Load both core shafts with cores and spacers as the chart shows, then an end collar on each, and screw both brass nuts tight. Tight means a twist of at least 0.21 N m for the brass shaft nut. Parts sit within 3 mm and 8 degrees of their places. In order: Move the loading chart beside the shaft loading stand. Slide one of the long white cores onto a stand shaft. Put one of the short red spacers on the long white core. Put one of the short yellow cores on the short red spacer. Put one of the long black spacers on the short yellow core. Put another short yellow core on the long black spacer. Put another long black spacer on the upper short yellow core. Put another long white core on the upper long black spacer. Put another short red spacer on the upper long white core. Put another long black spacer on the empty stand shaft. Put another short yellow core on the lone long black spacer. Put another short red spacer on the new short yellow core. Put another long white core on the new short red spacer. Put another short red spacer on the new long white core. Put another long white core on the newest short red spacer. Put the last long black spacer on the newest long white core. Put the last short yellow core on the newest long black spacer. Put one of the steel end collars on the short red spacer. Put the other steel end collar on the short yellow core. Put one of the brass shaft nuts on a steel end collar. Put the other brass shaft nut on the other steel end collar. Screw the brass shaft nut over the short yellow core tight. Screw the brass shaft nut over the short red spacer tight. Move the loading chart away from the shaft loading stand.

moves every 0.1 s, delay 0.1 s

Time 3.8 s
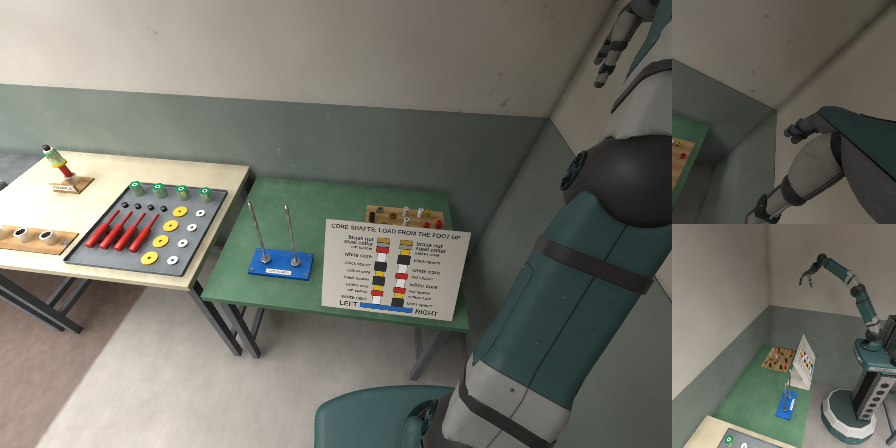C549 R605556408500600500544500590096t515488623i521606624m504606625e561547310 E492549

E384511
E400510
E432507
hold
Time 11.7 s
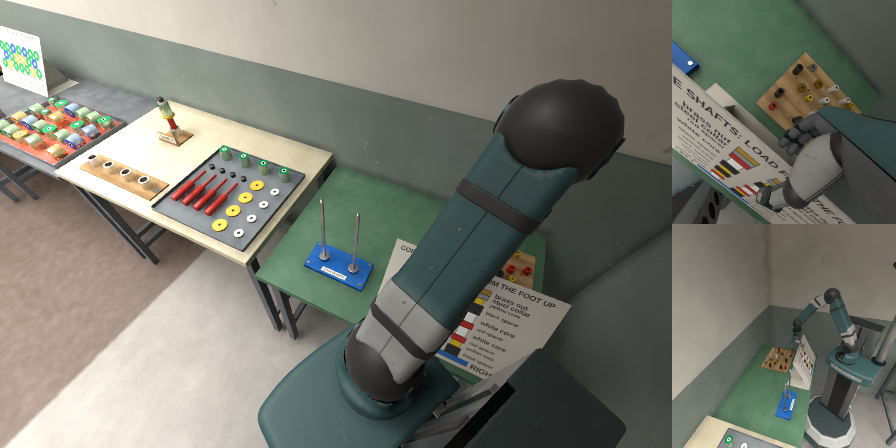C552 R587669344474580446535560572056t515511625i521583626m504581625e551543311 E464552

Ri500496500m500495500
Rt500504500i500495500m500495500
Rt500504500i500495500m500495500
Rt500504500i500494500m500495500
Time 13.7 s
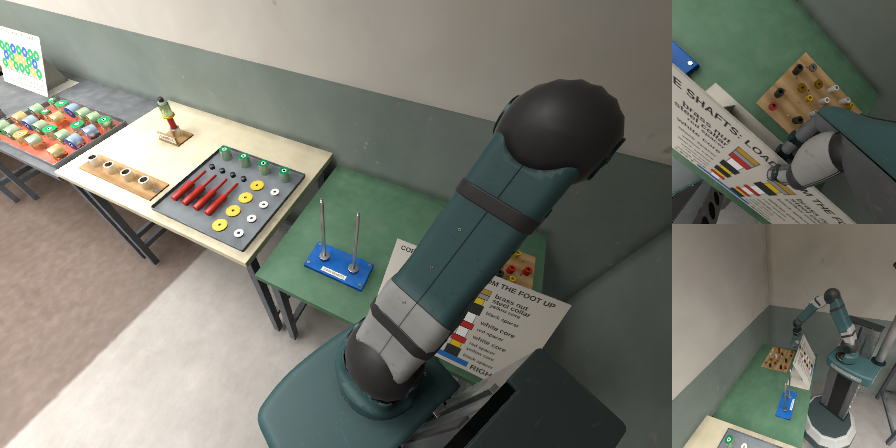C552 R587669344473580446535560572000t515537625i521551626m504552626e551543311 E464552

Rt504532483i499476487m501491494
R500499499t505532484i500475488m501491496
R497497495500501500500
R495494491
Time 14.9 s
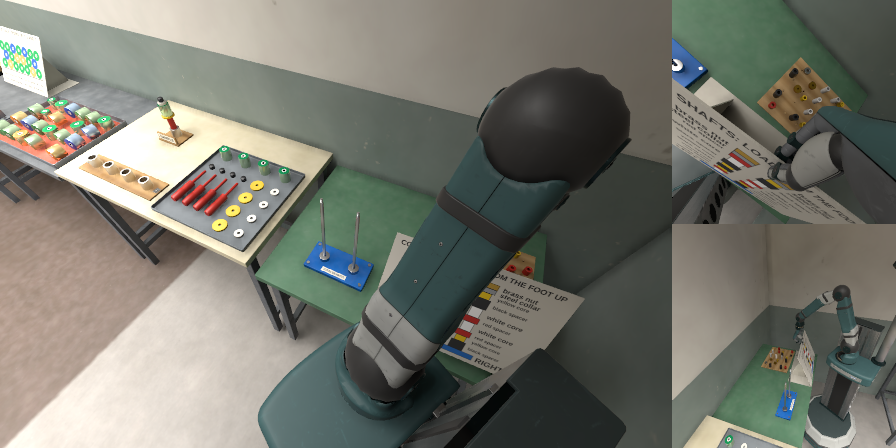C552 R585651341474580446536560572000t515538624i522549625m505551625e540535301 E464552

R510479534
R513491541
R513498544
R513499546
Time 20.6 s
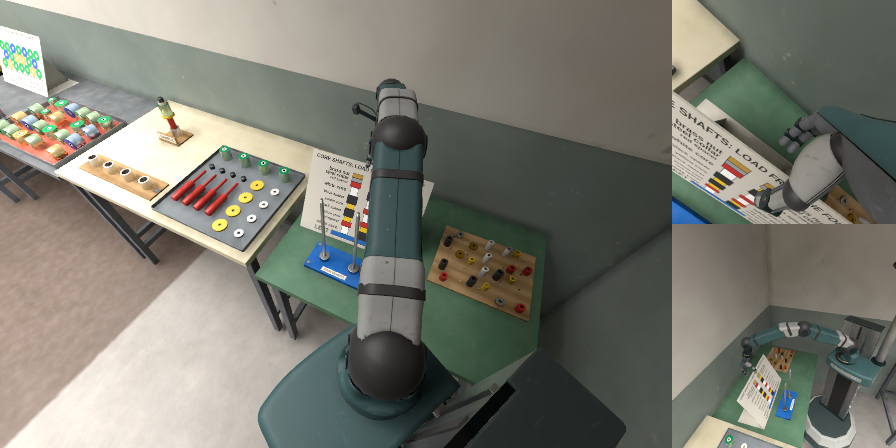C552 R529661445473586457538550578064t515507624i521586625m504586625e526579358 E464552

R506481495510496498500
R506483487510493497500
R505486480509490496500
R504488475508487495500
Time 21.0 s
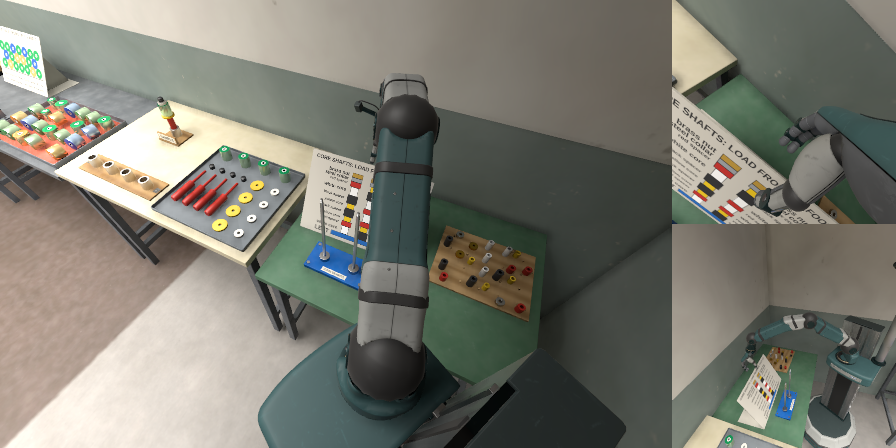C552 R532655441481593468531537587064t515507624i521586625m504586625e526564349 E464552

R504488472507486494500
R505487471507486494500
R505487470507486493500
R505488470507486492500
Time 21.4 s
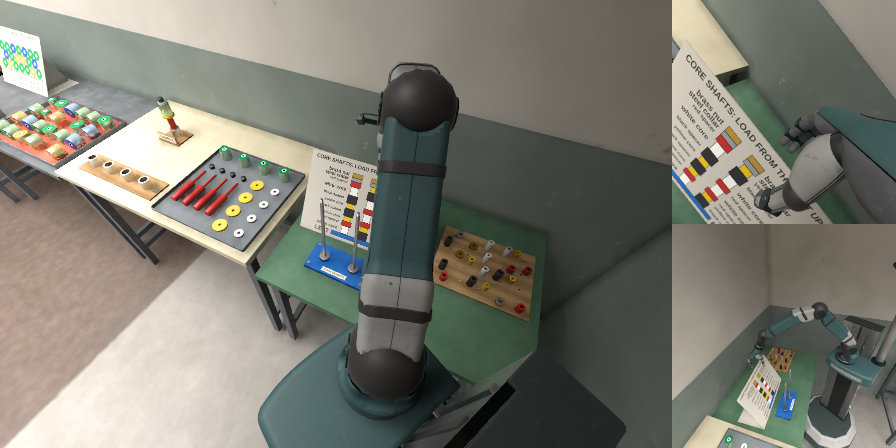C552 R534650429495597476515525596064t515507624i521586625m504586625e525551336 E464552

R505489471507486492500
R504490475506488493500
R504492480504491494500
R503495488503494496500
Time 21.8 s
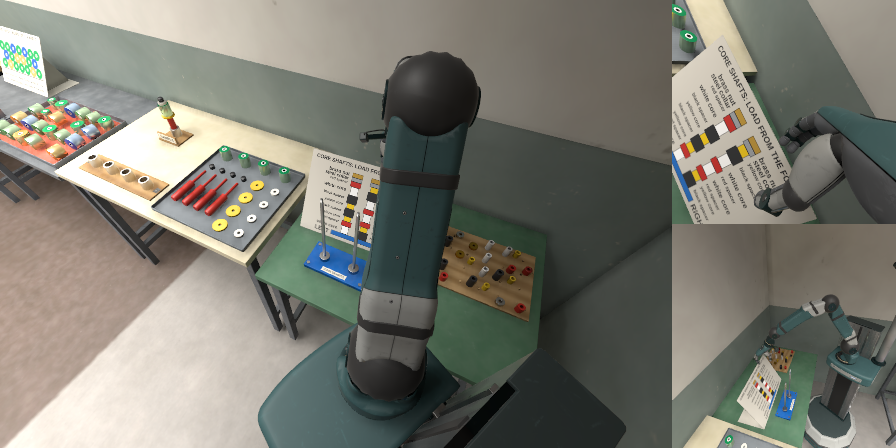C552 R536646419509599486500514599064t515507624i521586625m504586625e525542324 E464552

R502498495
hold
hold
hold
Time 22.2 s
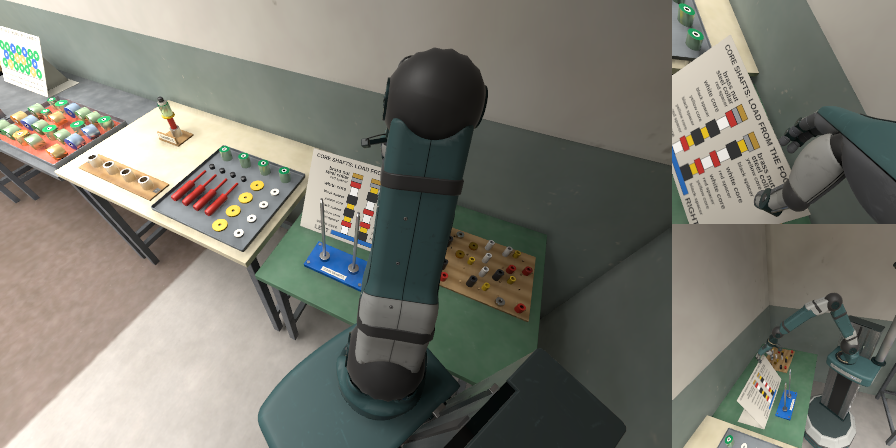C552 R537645418511599487498513599064t515507624i521586625m504586625e524541322 E464552

B498500496
B493500486
R500499500 B486500471
R502499499 B479501456
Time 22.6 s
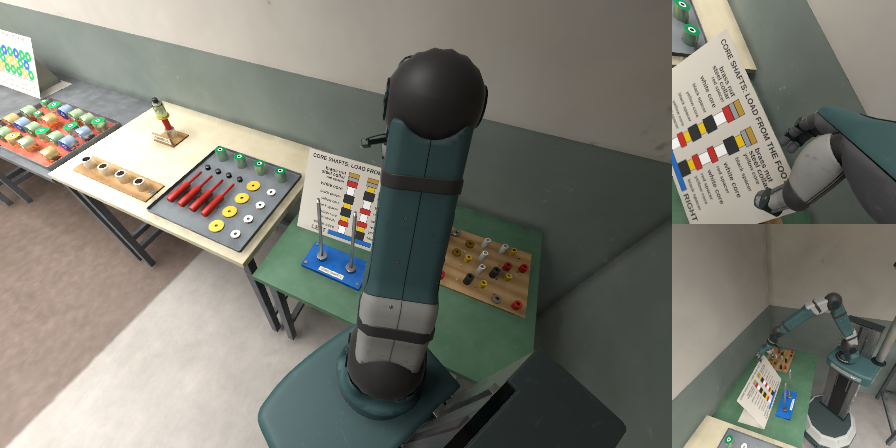C552 R537645417511599487498513599064t515507624i521586625m504586625e525541322 E464552

R502499499500500500500 B472501443
B467502435
B464502428
B463503425
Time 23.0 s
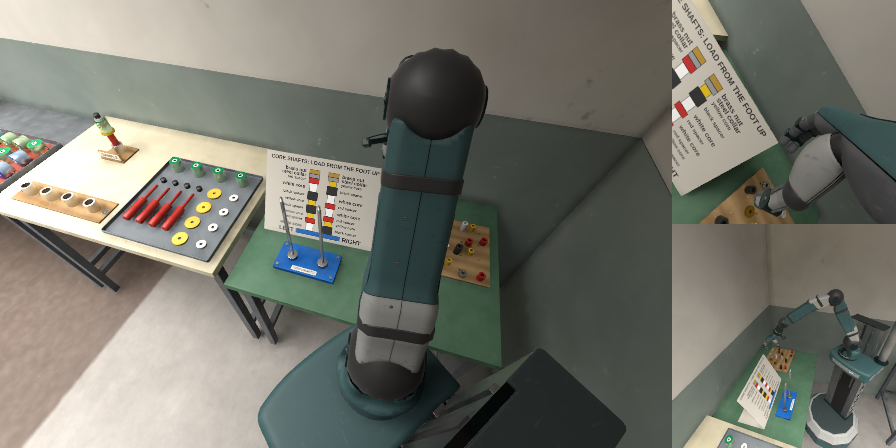C552 R537645418511599487498513599064t515507624i521586625m504586625e524541323 E464552

R500500500 B463503426
B465502431
B469502439
R499500500 B475501449
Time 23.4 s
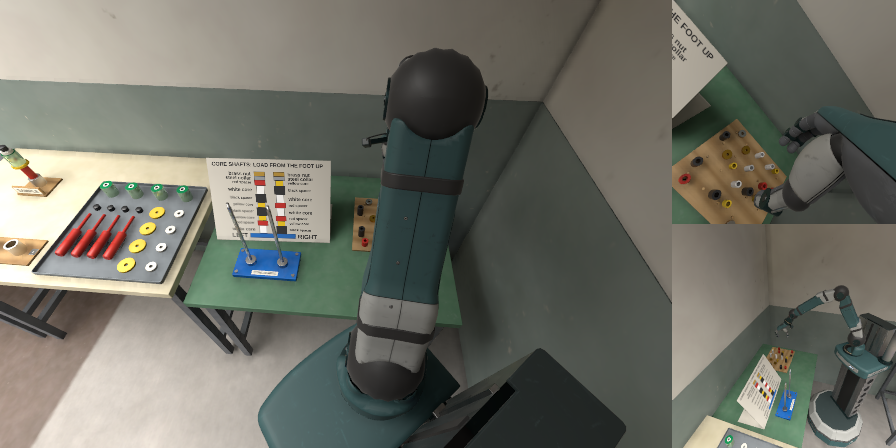C552 R537645418511599487498513599064t515507624i521586625m504586625e524541323 E464552

B481501462
R498500501 B488501477
hold
hold
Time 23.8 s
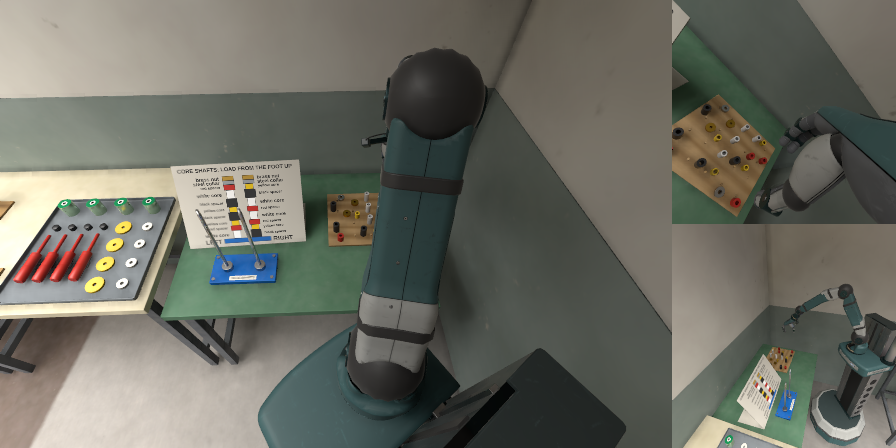C552 R537645418511599487498513599064t515507624i521586625m504586625e524541323 E464552

R499501501
hold
hold
hold
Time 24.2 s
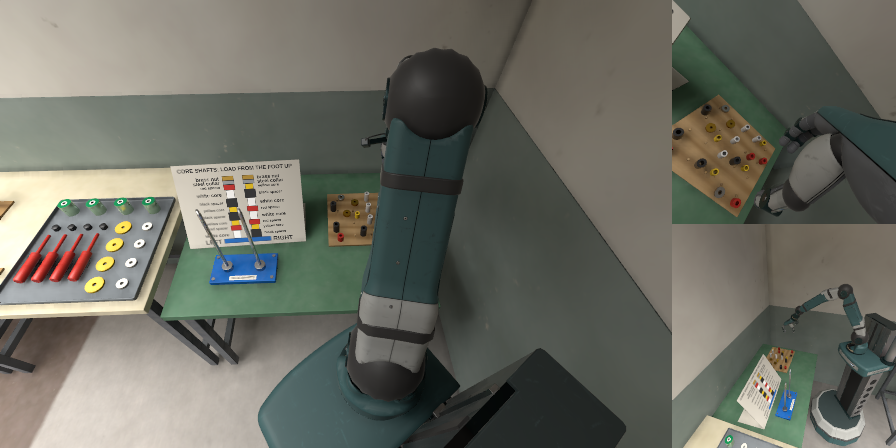C552 R537645418511599487498513599064t515507624i521586625m504586625e524541323 E464552

Rt500498501i499504501m500493498
Rt500491501i497511501m500474486
Rt500485500i495515499m501463468
Rt500485498i495514497m502468456
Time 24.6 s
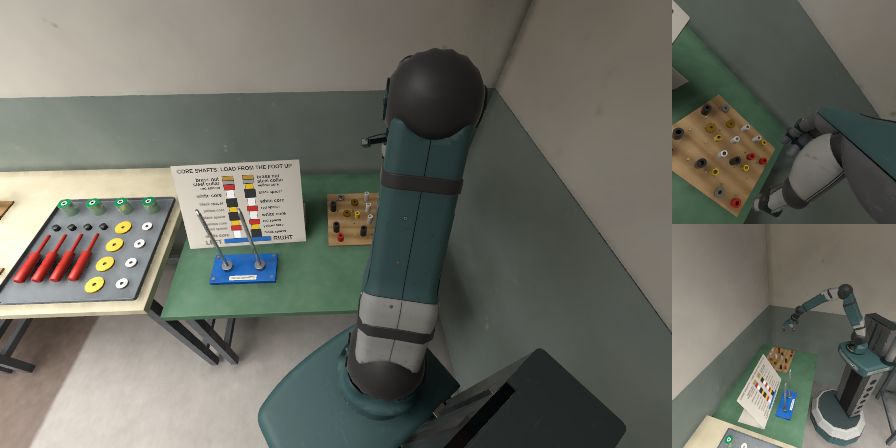C552 R537645418511599487498513599066t515498625i519598626m504560610e524541323 E464552

Rt500490498m502484465
hold
Rm500499494
Rm500499498
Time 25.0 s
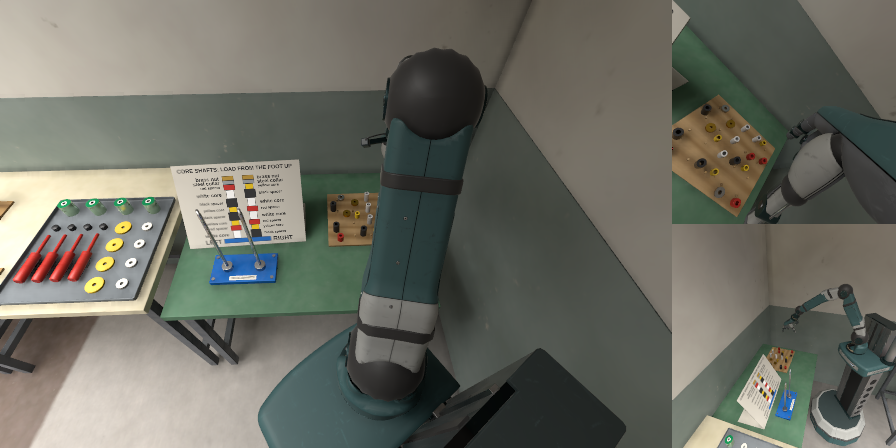C552 R537645418511599487498513599072t515488623i515606624m506544575e524541323 E464552

hold
Rm500500499
hold
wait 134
R499512503501498499500t500502500i500496501
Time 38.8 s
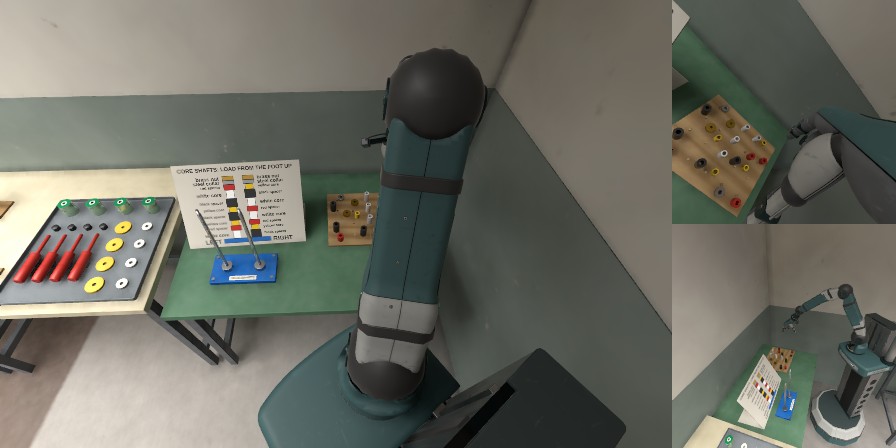C552 R537645418511599487498513599072t515488623i515606624m506544574e524541323 E464552

R499525505502496497500t500511502i500482502
R500539508504492495500t500516501
R501547509506488492500t500514500i500487500
R501549508507486490500t500511500i500489500
